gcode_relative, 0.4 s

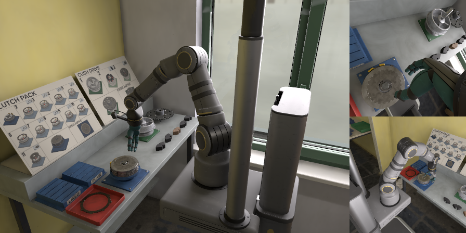R 439 -56 118, -11 54 -83, 28 -79 -55, 54, tips 13 6 104, 20 73 106, 5 73 105. Base. Camera -181 780 744, 40 -81 -42, -90 -43 -2

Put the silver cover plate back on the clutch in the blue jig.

G91 G1 X-26.6 Y40.9 Z0.6 A-10.3 B-4.1 C12.3 S56.0
